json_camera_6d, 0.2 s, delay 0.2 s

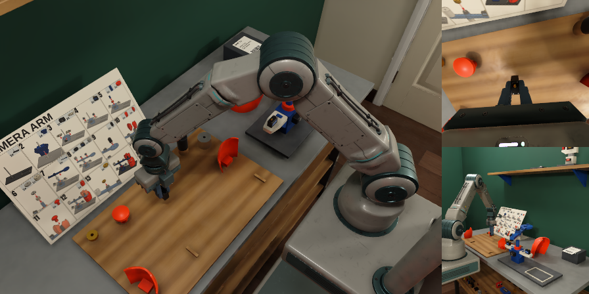R -159 120 1014, 0 63 78, 71 -55 45, 15. Base. Camera 946, 0 -63 -78
{"arm": {"position": [-0.159, 0.120, 1.014], "rotation": [-0.708, -0.551, 0.441, 0.706, -0.551, 0.445], "gripper": 0.015}, "base": [0.000, 0.000, 0.000]}

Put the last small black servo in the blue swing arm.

{"arm": {"position": [-0.159, 0.116, 1.009], "rotation": [-0.708, -0.550, 0.442, 0.706, -0.552, 0.444], "gripper": 0.000}, "base": [0.000, 0.000, 0.000]}
